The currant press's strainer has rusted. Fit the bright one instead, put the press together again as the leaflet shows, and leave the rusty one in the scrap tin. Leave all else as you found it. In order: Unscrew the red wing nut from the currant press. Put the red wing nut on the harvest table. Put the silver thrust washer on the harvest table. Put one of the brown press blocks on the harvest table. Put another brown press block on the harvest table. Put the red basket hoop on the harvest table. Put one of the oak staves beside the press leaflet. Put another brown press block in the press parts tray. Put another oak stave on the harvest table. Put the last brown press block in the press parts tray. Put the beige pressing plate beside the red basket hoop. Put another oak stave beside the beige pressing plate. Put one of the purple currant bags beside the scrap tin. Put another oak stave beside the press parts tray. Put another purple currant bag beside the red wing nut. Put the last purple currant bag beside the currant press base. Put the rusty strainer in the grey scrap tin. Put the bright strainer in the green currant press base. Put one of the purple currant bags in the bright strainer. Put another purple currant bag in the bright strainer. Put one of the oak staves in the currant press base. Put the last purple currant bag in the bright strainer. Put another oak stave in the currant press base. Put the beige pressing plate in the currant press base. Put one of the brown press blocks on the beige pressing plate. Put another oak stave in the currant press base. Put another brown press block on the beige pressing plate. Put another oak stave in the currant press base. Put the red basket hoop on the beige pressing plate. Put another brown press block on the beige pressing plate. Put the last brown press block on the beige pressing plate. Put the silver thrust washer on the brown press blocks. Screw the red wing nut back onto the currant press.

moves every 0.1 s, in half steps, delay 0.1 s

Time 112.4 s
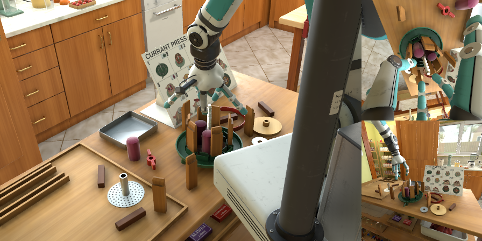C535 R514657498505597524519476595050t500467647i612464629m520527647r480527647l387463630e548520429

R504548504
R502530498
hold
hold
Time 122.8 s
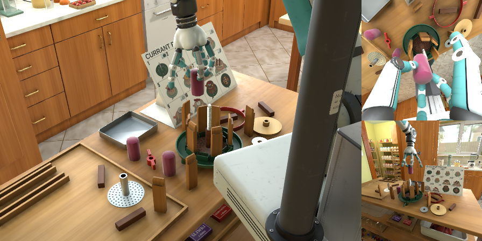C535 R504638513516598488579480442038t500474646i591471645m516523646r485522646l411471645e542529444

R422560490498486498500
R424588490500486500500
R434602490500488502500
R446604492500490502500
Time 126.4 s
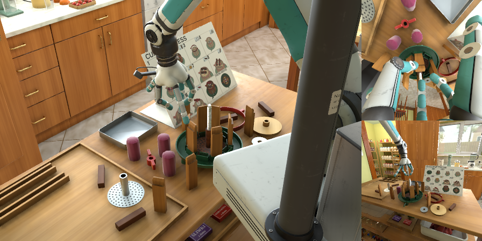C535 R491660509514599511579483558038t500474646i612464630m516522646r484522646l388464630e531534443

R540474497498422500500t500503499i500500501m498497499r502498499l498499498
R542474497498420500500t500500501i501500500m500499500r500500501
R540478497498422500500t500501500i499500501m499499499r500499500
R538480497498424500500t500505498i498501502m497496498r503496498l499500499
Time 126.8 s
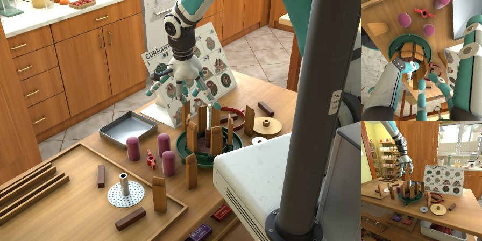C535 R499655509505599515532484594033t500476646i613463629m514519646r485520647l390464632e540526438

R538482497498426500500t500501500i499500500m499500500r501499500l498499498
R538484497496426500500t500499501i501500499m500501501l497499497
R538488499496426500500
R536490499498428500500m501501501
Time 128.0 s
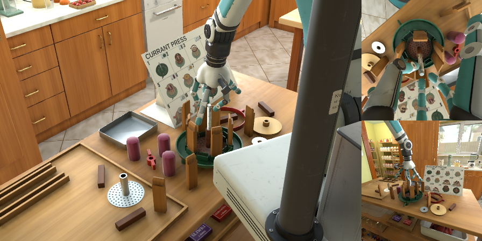C535 R516664509490599507422488561031t500477647i613463629m514519647r486519647l389464631e550525441

R502502498
hold
hold
R502514500
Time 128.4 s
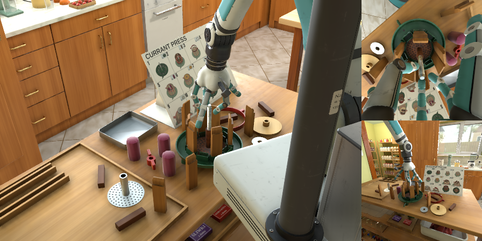C535 R516666508490599508422488561031t500477647i613463629m514519647r486519647l389464631e549526443

R502530498
R504544498
R504550498
R502554498
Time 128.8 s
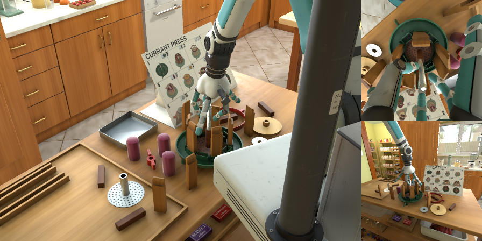C535 R516674508490599507422488562031t500477647i613463629m514519647r486519647l389464631e547529447

R502552498t500502500m499498500r501499500
R502544498t500505500m497496500r503496500
R502532500t500505500m497496500
R502518500t500505500m497495500r503496500
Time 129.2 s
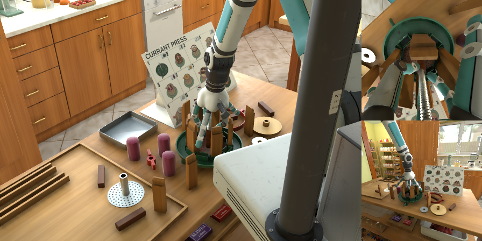C535 R516685508490599507422488562024t500481647i613463629m512516647r488516647l389464631e544536454

Rt500501500m497495500r503496500
Rm497495500r503496500
R502500498t500504498i499500501m498497498r502498498l498500498
Rt500511495i496501504m495493495r504494496l501500500
R504500498t500517491i494502505m492489492r507490493l504501503
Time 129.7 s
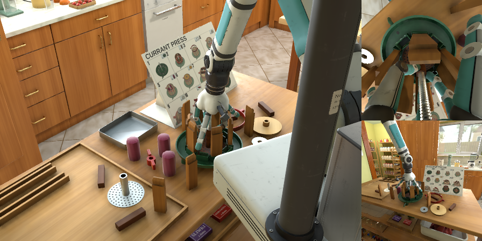C535 R515686508490599508422487562019t500482647i613463629m510514647r490514647l389464631e544537455

Rt500517490i494502505m492488491r508488492l505502504
Ri494502505m492487491l504502504
R502486500i494502505l502501502
R504464500t500515491i494502505l501500501
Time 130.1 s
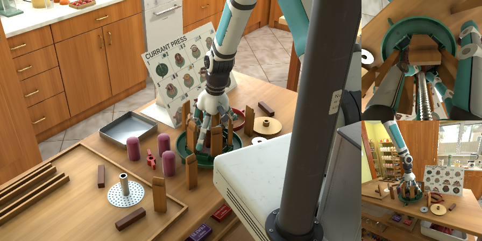C535 R516686508490599507422488562017t500484646i606466635m509514647r490514646l398467639e544537455

R502434500i494502504l502500501
R502406500i495502504
R502390500i496501503l501501501
R502384500i497501502l503501502
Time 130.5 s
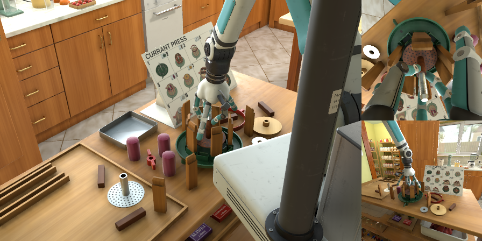C535 R516670508490599508422487561017t500484646i599468640m509513646r491514646l400467640e549527444

R502384502i501500499r507487492
R502382502m493488492l501500500
R496392502i499500500l501500500
R486410506500502500500i497501502l502501501
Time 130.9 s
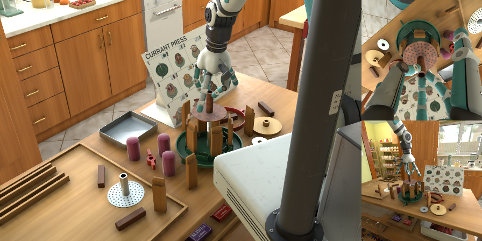C535 R516649509490599508422487562017t500484646i598468641m509513646r491514646l403468642e554520433

R465444517500506500500i496501502l504502502
R435484532498510500500
R409518543498514500500i498501501m493489493l504501502
R397542547500516500500i497501501l504501502
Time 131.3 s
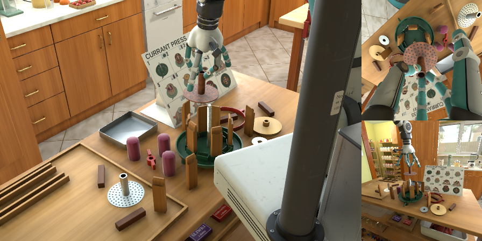C535 R505637514491599508426488566017t500484646i594469643m509513646r491514646l407470643e549522435

R395556547502516500500
R397562547502514502500i497501502l503501501
R399566547502514502500i497501501
R403570547502514502500
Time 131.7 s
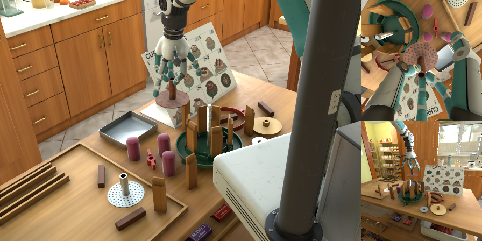C535 R484649523493599508433489573017t500484646i592470644m509513646r491514646l410471645e537532446

R405572549502514502500
R405572549502516502500
R411568545502514502500r506486491
R421560538502512502500
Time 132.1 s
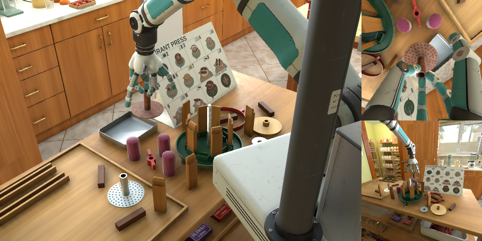C535 R462665534494599509442489581017t500484646i589471645m509513646r491514646l411471645e522554457

R433550534502510504500
R451536526502508504500
R469522517502506502500
R484508508
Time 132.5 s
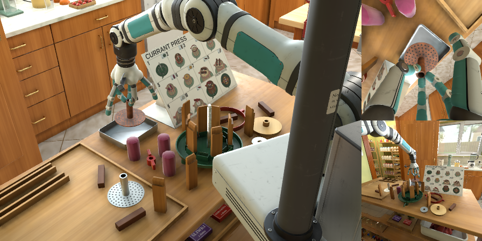C535 R445678542494599510449488585016t500483646i589471645m509512646r490514646l411471645e512581463

hold
hold
hold
R504496498
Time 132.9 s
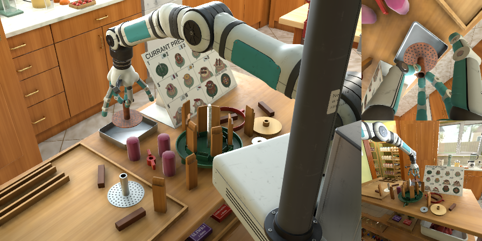C535 R444679543494599511450488586016t500483646i589471645m509512646r490514646l411471645e512583463

hold
R506498496498500498500
R508500494496500496500
R508522494496500496500
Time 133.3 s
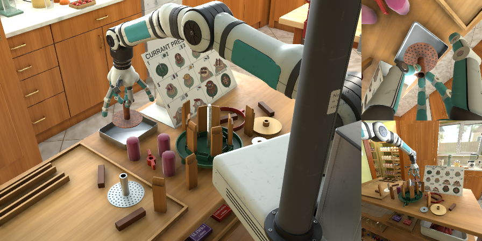C535 R444679542495599510450489586016t500483646i589471645m509512646r490514646l411471645e512583463

R506550496
R504562496
R504552498t500514492m495491495r505488493
R504532498t500507497m497496498r502494497
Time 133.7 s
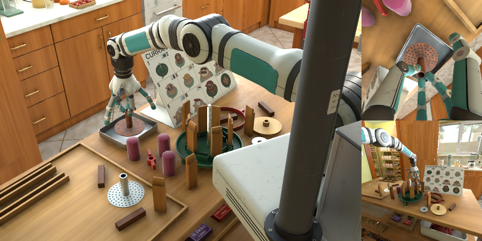C535 R445691542497600508450492586016t500483646i589471645m509512646r490513646l411471645e511594464

R504512498t500499500m500501500r500501500
R502500498
Rm501500499r500500499
Rt500500499m501500499r500500499
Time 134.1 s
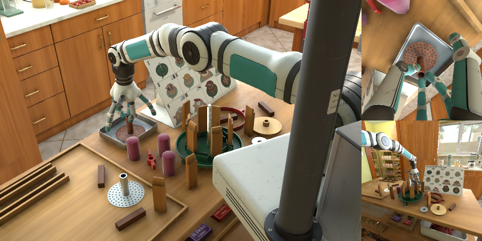C535 R445694542496600508450491586020t500481647i589471645m509514646r489515646l411471645e511596464

Rt500498500i502499499m502502500r499501500l498499499
Rt500494499i506498497m504505500r496505500l494498497
Rt500491500i514495492m506508501r494508501l488496493
Rt500490500i516495490m507509501r493509501l487496492
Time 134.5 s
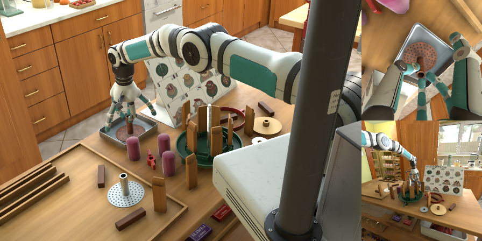C535 R445694542496600508450491586025t500479646i591471644m511516646r488517646l409470644e511596464

R506496496i514495490r496506500l487496491
Ri510497492m503504500r498503500l490497493
Ri506498495l493498494
Ri504499497l494498495
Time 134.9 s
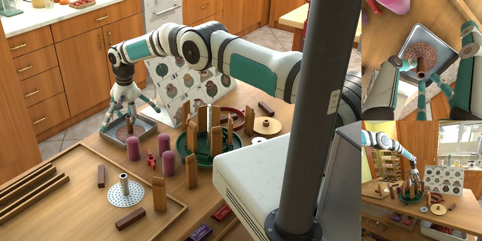C535 R445694541496600508450491586045t500469646i608465633m518524647r482525646l394466634e511595464

hold
R504490498i502499499
R504470498
R504452492
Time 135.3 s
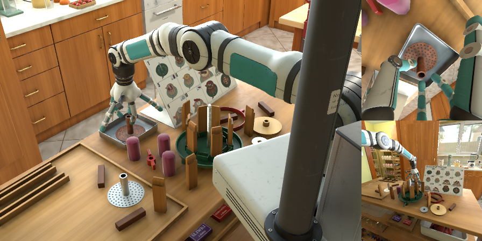C535 R445693541496600508450491586046t500469646i613464629m518525646r482525647l388464629e511595464

R505444476498498500500
R505446454498496500500t500502500m499499500r501498500
R506462428498494498500r501499500
R507476410498494498500t500506498i500501500m497496498r503495498l502501502
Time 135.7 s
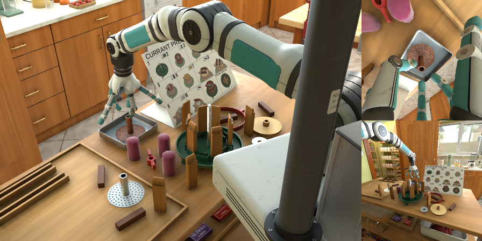C535 R445683536496600508448492585045t500469646i611464631m518525646r482525647l388464629e511580462

R509488392496494498500t500501500i502500498m499499500r501499500l499500500
R510496378496492498500t500502499i502499498m499498499r501498499l499500500
R510500370496490498500t500498501m501502501r499501501
R510500366494490498500t500499500m500501500r500500501
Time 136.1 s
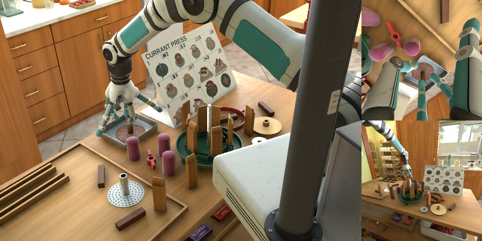C535 R447680509497600506443494582039t500473646i611464631m516522646r484522646l387464629e511556449

R510500366494490496500t500505498i500500499m497496498r503496498l502500502
R510500368496490496500t500511495i496501503m494492496r506492495l504501503
R510502374496492498500t500511495i493502506m494492496r506492495l507502506
R510502382494492498500t500495503i504499496m502503502r497504502l497499497
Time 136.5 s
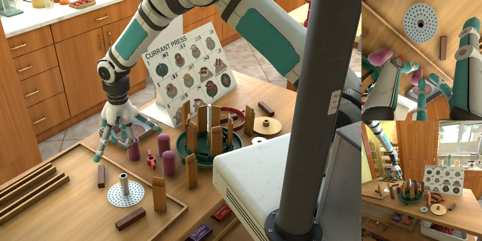C535 R449681483499600503437497578030t500478644i608465633m514519644r486519644l390464632e510548439

R509500408496494498500i509497492m504506504
R506498438498496498500
R505500466
R504498488i502500498
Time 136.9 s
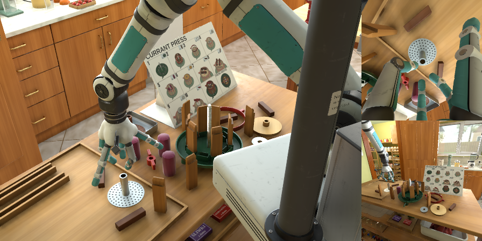C535 R450681463500600501434499575037t500473646i611464631m515522646r484522646l388464630e510542430

R504498498498500500500
hold
hold
R500514500
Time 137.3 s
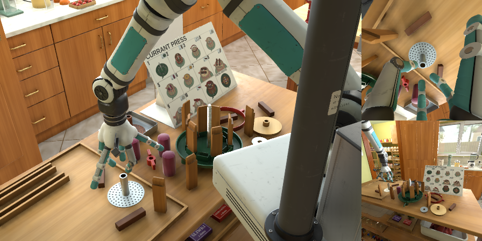C535 R450681461500600500434500575039t500473647i613464629m516522647r484522646l387463629e510542429

R498536500t500501500m500499500
R500546500t500504500m498496500r502498501
R502544500t500505500m497496500r502497501
R502530500t500505500m497496500r503496500
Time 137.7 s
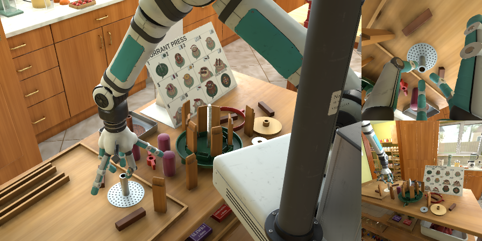C535 R450688461501600500434500575037t500474647i613463629m516521647r484522646l387463629e507546431

R502512500t500505500m497496500r503495500
Rt500505500m497496500r503495500
R504500498t500505500m497496500r503496500
Rt500505500m497495500r504495500
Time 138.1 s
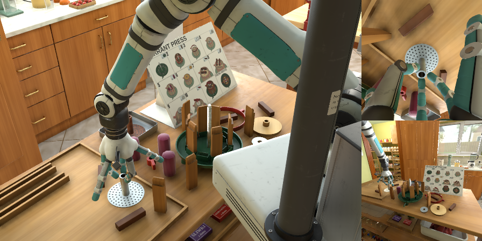C535 R450693461500600500434500575023t500482647i613463629m512516647r488516647l387463629e505549432

Rt500505500m497495500r501499500
R502498500t500504498i499500501m497497498r503496498l501500501
Rt500509494i495501505m494493494r506492494l505501504
Rt500513491i494502505m492490492r508489492l506502505
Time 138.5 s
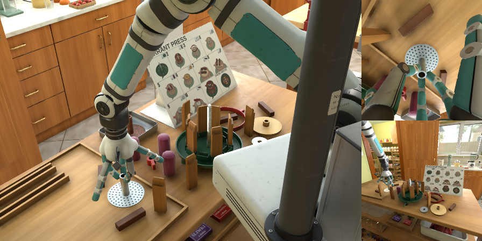C535 R450693461500600500434500575019t500484647i613464629m510514648r489515648l388463629e505549432

Rt500511493i494502505m494491494r507491494l506502505
Rt500510494i494502505m495492495l506502505
R502496500i494502505l506502505
Ri494502505l506502504
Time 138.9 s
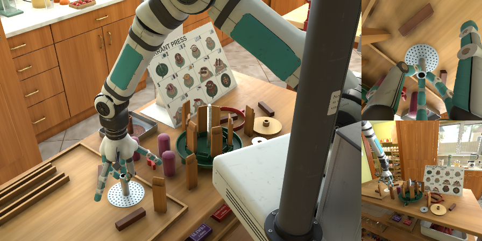C535 R450693462500600500434500575018t500484646i606466635m510513646r489514647l394465635e505549432

Ri494502504m494493495l506502504
Rr506492495l506502504
Ri497501502l507502504
R502490500i496501502l507502504
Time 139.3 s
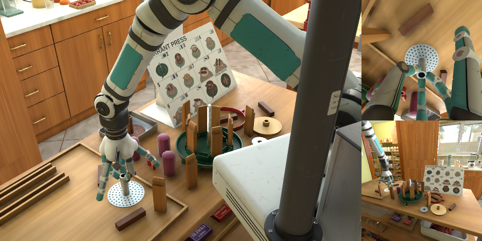C535 R450693462500600500434500575018t500484646i599468641m510513646r489514647l402468640e505549432

R502472500
R504450500i497501502l504502502
R510428506t500511494i496501502r506491495
R524414515500498500500t500513493m493491494r507490494l503501501
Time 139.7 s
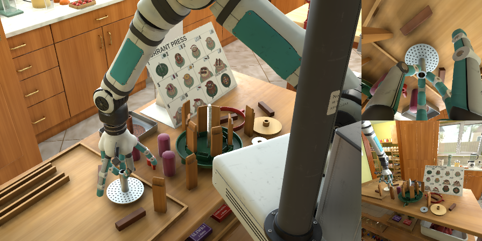C535 R450688462500600500434500575018t500484646i595469643m510513646r489515647l408470644e507546431

R549414531500496500500t500514492i498501501m492490493r508489493
R569418542500494500500t500515491i498501501m491489492r508488492
R582422552500494500500
R586424557500494500500
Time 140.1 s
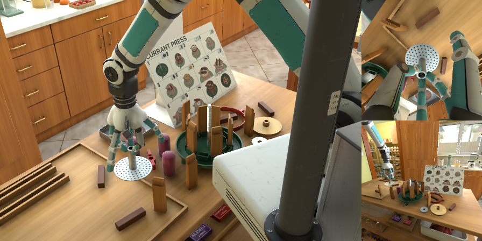C535 R459670468500600500431500573017t500485646i592470644m510513646r489515647l411471645e519534430

R588428561500494498500
R590430561500494498500
R592430559500494498500
R592430559500494498500
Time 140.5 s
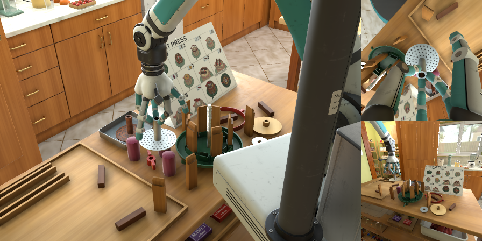C535 R478654482499600500428500570017t500485646i591471645m510513646r489514646l411471645e535524429

R594434559500492498500
R594440563500492500500
R594448565502494500500
R590462561502494498500
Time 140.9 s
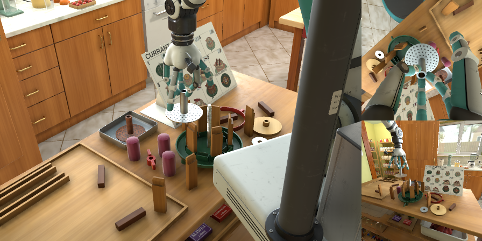C535 R498640495499600499424500566017t500485646i591471645m510513646r489514646l411471645e548519428

R576488550500494498500
R555512536500496498500
R531528519
R512530508
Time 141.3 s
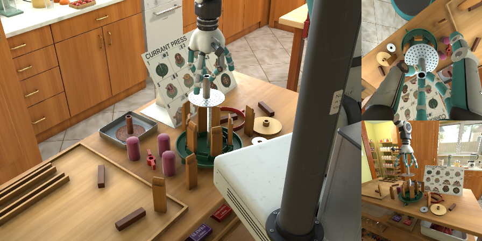C535 R515638507500600499422500562017t500485646i591471645m510513646r489514646l411471645e552520432

R506518500
R504502498
hold
hold
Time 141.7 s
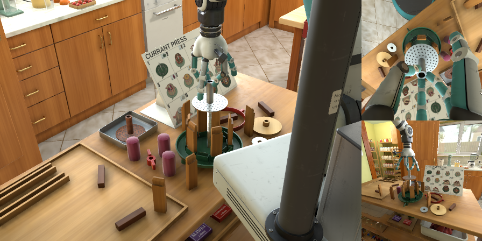C535 R516642508500600500422500562017t500485646i591471645m510513646r489514646l411471645e552520433

Ri499500500m491490493r509488492
R502500500504500502500
R502504498
R502506498
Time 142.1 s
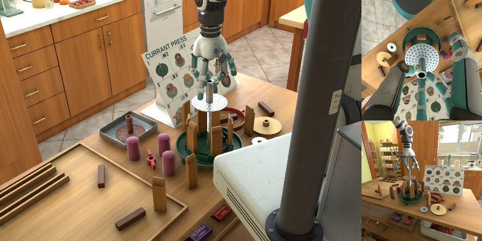C535 R515643508499600501422499562017t500485646i589471645m510513646r489514646l411471645e552520433

R502508498
R502508500
R504508498
R504508498
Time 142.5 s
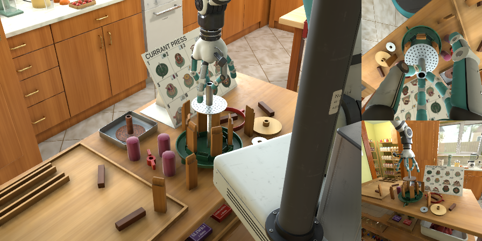C535 R515645508499600501422499562017t500485646i589471645m510513646r489514646l411471645e552521434

hold
hold
hold
R504516498
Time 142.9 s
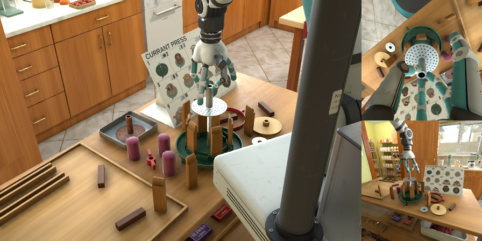C535 R515646508500600501422499562017t500485646i589471645m510513646r489514646l411471645e551521434

R504538500
R502554500
R500562500
R502564498
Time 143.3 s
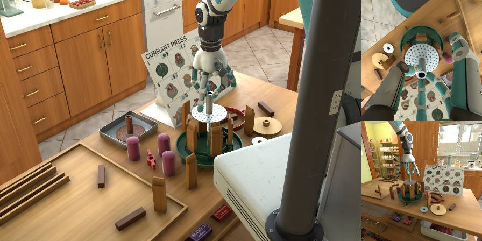C535 R515654508500600501422499562017t500485646i589471645m510513646r489514646l411471645e549524439

R504564498
R504564498
R502564500
R502564500
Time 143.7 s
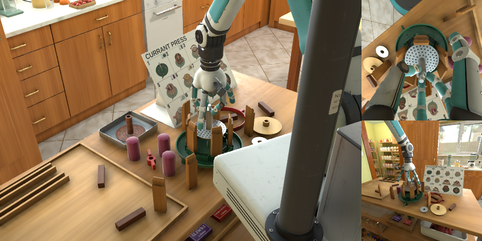C535 R515672508500600501422499562017t500485646i589471645m510513646r489514646l411471645e544532449

R502562498
R502552498
R502540498
R504520498
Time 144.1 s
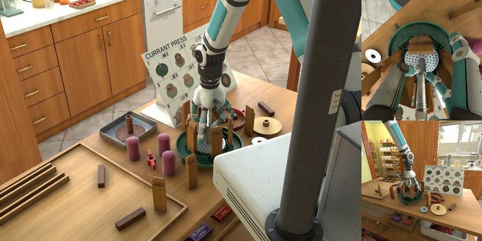C535 R515684508500600501422499562017t500485646i589471645m510513646r489514646l411471645e541538454

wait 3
Rt500507496m495495496r504493496
Rt500501500m500499500r500499500
R502498500t500499500m500501500r500501500
Rm500501500r500501500
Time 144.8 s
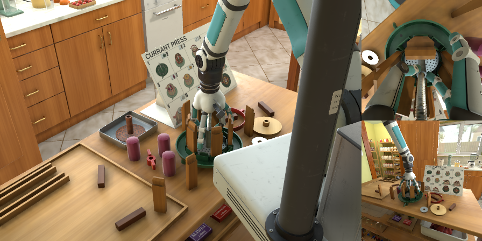C535 R515686508500600501422499562019t500484646i589471645m511514647r489515647l411471645e541539456

R504498498t500499499m500501499r500501499
R504492498m501501499r499501499
R502474498t500495500i502500499m503504500r497504500l498499499
R502452498i512496493m503504500l488496494
R502426498i516495491r499502500l484495491
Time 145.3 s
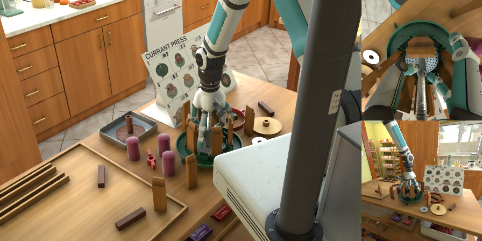C535 R515684508500600501422499562024t500481646i590471645m512516646r487517646l411471645e541538454

R502404498t500498500i515495490l485495490
R502392498i511496491l489497492
R502394498500502500500i504499496l491497493
R496414498500518500500l494498495
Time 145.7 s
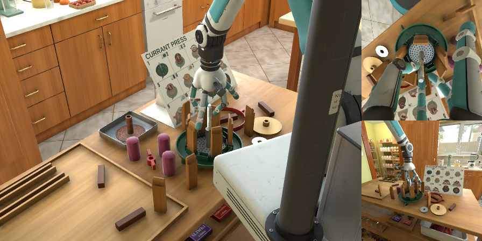C535 R515661508499600502422498563031t500477646i606465635m514519646r486519646l392465633e548525440

R486440500502538502500t500497500m501502500r498502500
R474470503502560504500t500494500m503505500r496505500
R466492503504574504500t500491500m505507500r495507500l499500499
R464506503504582502500t500489500m507509500r494509500
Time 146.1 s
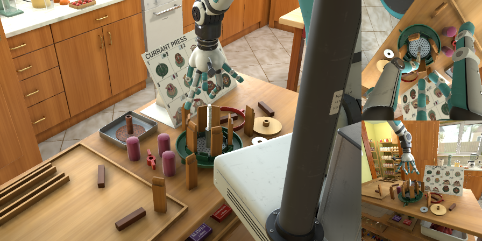C535 R512651508499600504442496582036t500474646i605466636m515521646r485521646l388463630e549523436

R462512503504584502500r495507500
R462514501506584502500l498499498
R464516501506582500500
R464518501506580500500
